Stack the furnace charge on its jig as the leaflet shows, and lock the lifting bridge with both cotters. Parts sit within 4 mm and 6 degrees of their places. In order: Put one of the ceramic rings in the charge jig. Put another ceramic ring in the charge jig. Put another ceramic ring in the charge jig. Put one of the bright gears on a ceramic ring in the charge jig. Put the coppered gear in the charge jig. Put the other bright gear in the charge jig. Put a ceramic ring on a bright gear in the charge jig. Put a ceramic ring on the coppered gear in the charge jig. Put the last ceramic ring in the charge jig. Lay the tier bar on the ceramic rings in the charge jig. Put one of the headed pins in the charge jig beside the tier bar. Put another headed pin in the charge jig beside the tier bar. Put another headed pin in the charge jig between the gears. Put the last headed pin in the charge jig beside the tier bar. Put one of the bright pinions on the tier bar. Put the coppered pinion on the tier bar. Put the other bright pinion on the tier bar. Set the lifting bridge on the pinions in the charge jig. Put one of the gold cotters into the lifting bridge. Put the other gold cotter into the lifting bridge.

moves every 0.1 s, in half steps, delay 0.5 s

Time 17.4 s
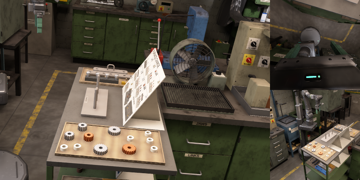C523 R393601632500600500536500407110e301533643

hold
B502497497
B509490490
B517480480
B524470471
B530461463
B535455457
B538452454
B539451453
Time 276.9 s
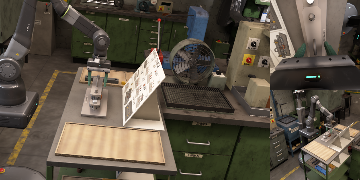C523 R473653607500600501400500495066e399537608

R499480508
R498490506
hold
hold
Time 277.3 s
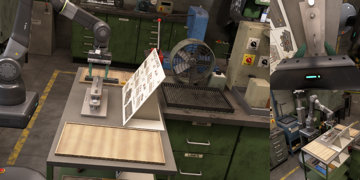C523 R473643609500600500400500495066e393535607

hold
R500500504498498499500
R501500509498494499496
R502502518499488497500
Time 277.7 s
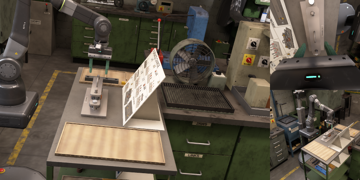C523 R472639611500600500400500495066e392535607

R504502525499482497491
R506502536498474499500
R509502546498470499489
R510504548496468499500
R508502548497466497495
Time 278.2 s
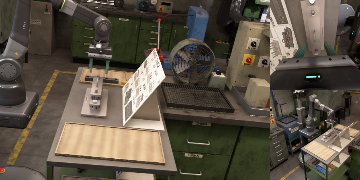C523 R473639612500600500400500492066e392535608

R507502550497466497500
R509502550497468497495
R512502549496468499500
R510502548498466499495
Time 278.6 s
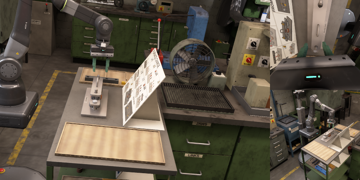C523 R475640621502600498404501472052e394536611

R510502548499466497500
R510502548497466497495
R512504549496468499500
R516506549496468499500
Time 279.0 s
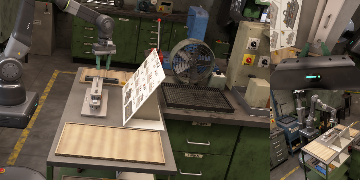C523 R477641632504600496414502449042e397537615

R516508544499466497500
R514512542500466496496
R517516536500466496500
R522520534500466496500
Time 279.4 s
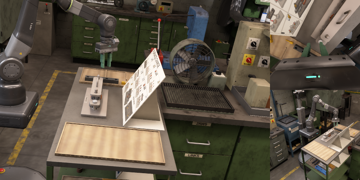C523 R480641643507600494430501428032e400539620

R526526533500468496500
R528532534500468496500
R528530534500466496500
R528526534500466494500
